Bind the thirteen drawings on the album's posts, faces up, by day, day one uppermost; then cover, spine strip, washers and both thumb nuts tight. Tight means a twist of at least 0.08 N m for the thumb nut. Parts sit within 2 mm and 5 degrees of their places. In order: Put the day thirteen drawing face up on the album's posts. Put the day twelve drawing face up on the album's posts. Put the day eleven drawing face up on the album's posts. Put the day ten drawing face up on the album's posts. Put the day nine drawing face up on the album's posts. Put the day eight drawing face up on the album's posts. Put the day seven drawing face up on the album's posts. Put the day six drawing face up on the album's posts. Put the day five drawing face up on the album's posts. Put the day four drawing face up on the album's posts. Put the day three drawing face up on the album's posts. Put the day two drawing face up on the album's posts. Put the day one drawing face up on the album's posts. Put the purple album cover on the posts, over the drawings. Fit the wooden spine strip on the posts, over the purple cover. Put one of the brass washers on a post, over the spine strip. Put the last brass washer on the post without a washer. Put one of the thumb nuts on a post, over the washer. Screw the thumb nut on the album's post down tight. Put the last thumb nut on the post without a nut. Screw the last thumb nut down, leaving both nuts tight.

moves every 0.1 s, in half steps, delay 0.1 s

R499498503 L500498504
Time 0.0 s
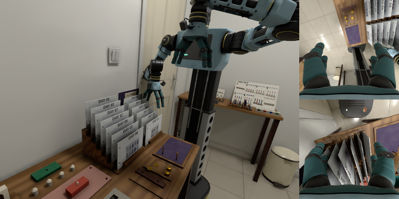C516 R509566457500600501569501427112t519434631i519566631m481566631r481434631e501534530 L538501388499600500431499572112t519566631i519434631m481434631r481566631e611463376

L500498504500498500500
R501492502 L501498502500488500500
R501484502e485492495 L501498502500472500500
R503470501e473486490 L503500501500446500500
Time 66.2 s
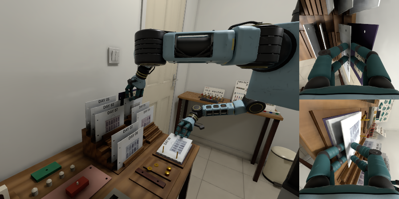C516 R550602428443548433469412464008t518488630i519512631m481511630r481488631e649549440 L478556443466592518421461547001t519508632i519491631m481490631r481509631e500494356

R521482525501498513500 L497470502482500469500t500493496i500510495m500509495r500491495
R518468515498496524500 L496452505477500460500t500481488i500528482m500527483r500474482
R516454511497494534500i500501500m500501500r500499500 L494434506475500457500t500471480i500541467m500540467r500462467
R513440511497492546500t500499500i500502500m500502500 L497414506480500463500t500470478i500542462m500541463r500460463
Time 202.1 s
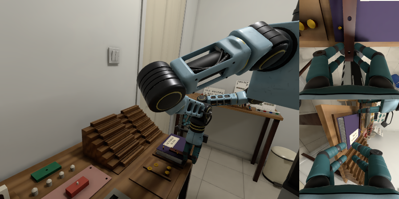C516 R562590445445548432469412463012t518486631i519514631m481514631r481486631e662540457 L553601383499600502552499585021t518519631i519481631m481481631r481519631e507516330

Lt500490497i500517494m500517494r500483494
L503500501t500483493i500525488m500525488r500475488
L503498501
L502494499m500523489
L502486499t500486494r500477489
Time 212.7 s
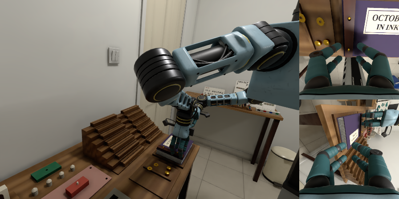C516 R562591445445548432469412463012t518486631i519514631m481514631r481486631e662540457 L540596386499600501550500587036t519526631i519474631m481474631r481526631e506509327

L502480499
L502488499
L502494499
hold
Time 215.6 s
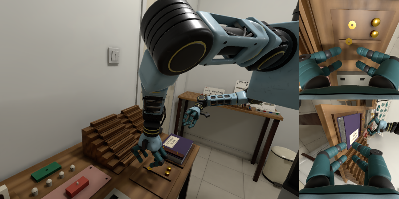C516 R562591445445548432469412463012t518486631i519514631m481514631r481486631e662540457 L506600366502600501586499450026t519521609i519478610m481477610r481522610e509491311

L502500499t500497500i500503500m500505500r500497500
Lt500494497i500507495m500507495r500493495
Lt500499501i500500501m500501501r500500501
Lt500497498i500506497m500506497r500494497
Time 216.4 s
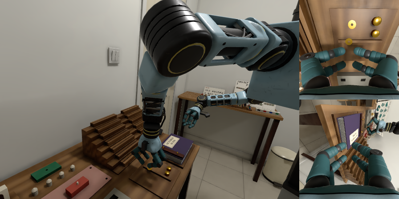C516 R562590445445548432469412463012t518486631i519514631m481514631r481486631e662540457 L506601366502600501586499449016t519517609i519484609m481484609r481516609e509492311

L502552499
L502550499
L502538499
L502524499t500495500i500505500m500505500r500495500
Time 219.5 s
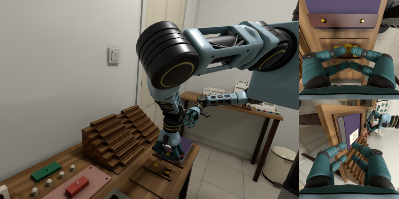C516 R562590445445548432469412463012t518486631i519514631m481514631r481486631e662540457 L527599376501600501586499449009t519511610i519486610m481494608r481507608e507500317

L529496511
hold
hold
hold
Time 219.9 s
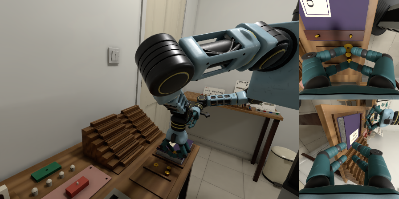C516 R562590445445548432469412463012t518486631i519514631m481514631r481486631e662540457 L533599379501600501586499449009t519511610i519486610m481494608r481507608e507503319

hold
L505500501
L509500504
L515502510
L519502517
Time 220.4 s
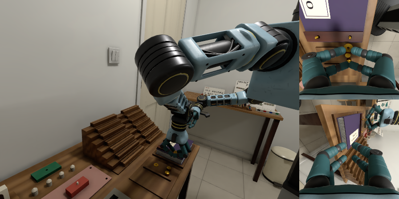C516 R562590445445548432469412463012t518486631i519514631m481514631r481486631e662540457 L534599379502600501586499449009t519511610i519486610m481494608r481507608e507504320

L520502518
L518502515
L512504509
L509508504
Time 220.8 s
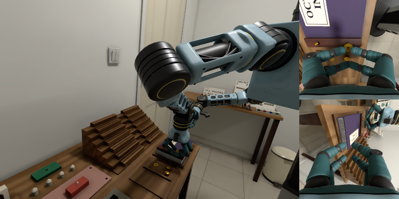C516 R562591445445548432469412463012t518486631i519514631m481514631r481486631e662540457 L536599382502600501586499449009t519511610i519486610m481494608r481507608e506507322

L504512500t500498498i500506496
L503516498
L502516499
L502516499i500505497
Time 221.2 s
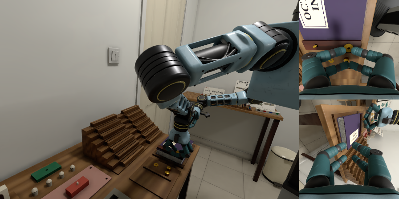C516 R562590445445548432469412463012t518486631i519514631m481514631r481486631e662540457 L537601382502600501586499449009t519512609i519486609m481494608r481507608e506508323

L499514498t500499500i500501501m500501500r500499500
Lt500501501i500498503m500499500r500501500
Lt500503500i500495503m500497500r500504500
Lt500505501i500493504m500494500r500506500
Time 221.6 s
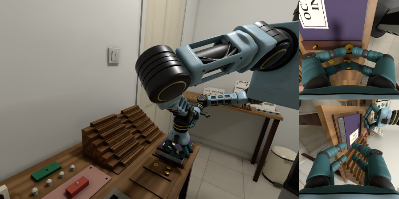C516 R562590445445548432469412463012t518486631i519514631m481514631r481486631e662540457 L537602382502600502586499449009t519512609i519487606m481493608r481507608e507508323

L502508499t500506500i500491504m500491500r500509500
Lt500504500i500493502m500492501r500507501
Lt500501499i500500501
Li500503500
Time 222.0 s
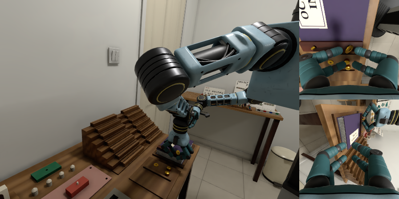C516 R562591445445548432469412463012t518486631i519514631m481514631r481486631e662540457 L536603382502600501586499449023t519518609i519479610m481485608r481515608e507509323

Lt500499500
L502498499r500501500
L502492499i500501499
L503484498
L503474498501494502500
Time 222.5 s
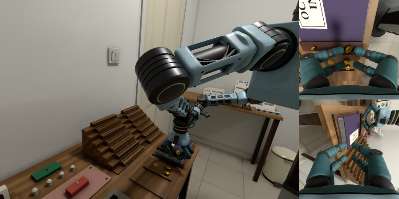C516 R562591445445548432469412463012t518486631i519514631m481514631r481486631e662540457 L536603382502600501586499449018t519517609i519483610m481483609r481517609e507509323

L502466496501484502500
L499470494500460500500
L497480490498436501500
L496492486498406501500
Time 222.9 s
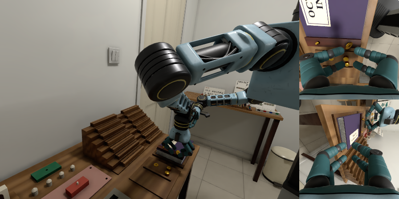C516 R562590445445548432469412463012t518486631i519514631m481514631r481486631e662540457 L537598382501600501590500456018t519517609i519483609m481483609r481517609e506506322

L495498487498382501500
L490502487500362500500
L484502493500350500500
L479504496500344500500
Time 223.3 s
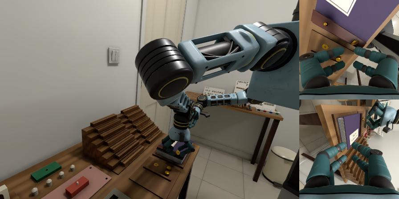C516 R562590445445548432469412463012t518486631i519514631m481514631r481486631e662540457 L535597380500600501599499510018t519517609i519483609m481483609r481517609e507505320

L474504499500342500500
L472504503501342502500
L467504503501342502500
L464504505498342501500e497494502
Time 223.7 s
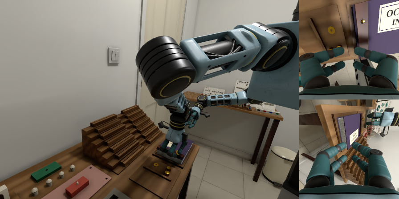C516 R562590445445548432469412463012t518486631i519514631m481514631r481486631e662540457 L531598379500600501559499581018t519517609i519483609m481483609r481517609e507504318

L458506508500342500500
L456506508500342500500
L456506508500348500500
L457504507498364501500
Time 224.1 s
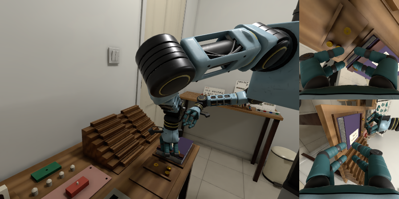C516 R562591445445548432469412463012t518486631i519514631m481514631r481486631e662540457 L525599380499600500478500598018t519517609i519483609m481483609r481517609e507504318

L464502505498384501500
L473500505499414503500
L483500503501440502500
L491500501501466502500
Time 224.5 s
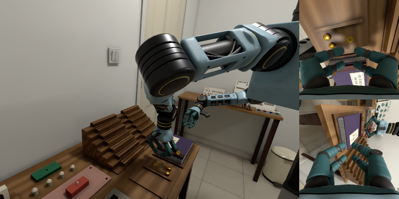C516 R562590445445548432469412463012t518486631i519514631m481514631r481486631e662540457 L519600381499600499423500563018t519517609i519483609m481483609r481517609e507504318

hold
hold
hold
hold
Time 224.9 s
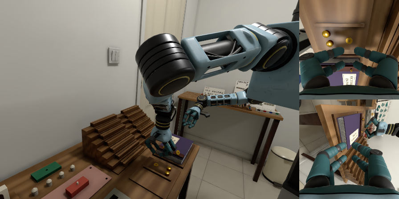C516 R562590445445548432469412463012t518486631i519514631m481514631r481486631e662540457 L518600382499600499414499551018t519517609i519483609m481483609r481517609e507504318

L503500501
L503508501
L503520501
L503540501
L502556499
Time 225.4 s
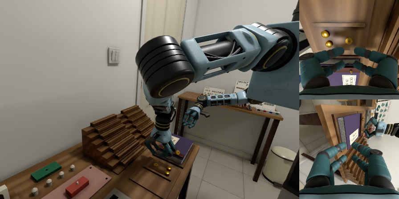C516 R562590445445548432469412463012t518486631i519514631m481514631r481486631e662540457 L518602382499600499414500551018t519517609i519483609m481483609r481517609e507504319

L502562499
L503560498
L504544500
L504528500t500495500i500505500m500505500r500495500
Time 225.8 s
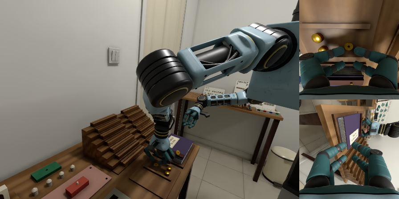C516 R562591445445548432469412463012t518486631i519514631m481514631r481486631e662540457 L518611382499600499414500551018t519517609i519483609m481483609r481517609e508510321

L502514499
Lt500495500
L503502498t500496500i500504500m500505500r500495500
Lt500496500i500500501m500505500r500495500
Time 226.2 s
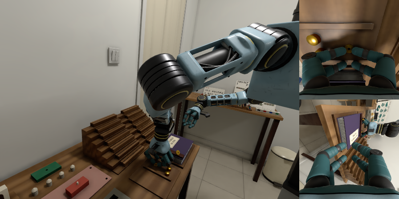C516 R562590445444548432469412463012t518486631i519514631m481514631r481486631e662540457 L518613382499600499414499551010t519512608i519487608m481488609r481512609e508512322

Lt500501500r500495500
L503500498t500501500m500505500r500495500
Lm500505500r500495500
Lt500498500i500502499m500501499r500499499
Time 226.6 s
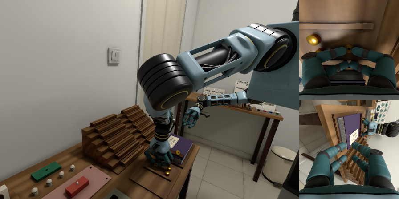C516 R562591445445548432469412463012t518486631i519514631m481514631r481486631e662540457 L518613382499600499414499551010t519513609i519487609m481493609r481507609e508512322

Lt500496499i500504498m500502497r500498497
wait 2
L504494500
L504488500
L503474498
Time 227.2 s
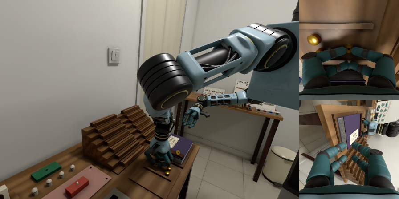C516 R562591445445548432469412463012t518486631i519514631m481514631r481486631e662540457 L518613382499600499414499551009t519512609i519487609m481494607r481506608e508512322

L503460498
L502448496
L504440500
L508438509
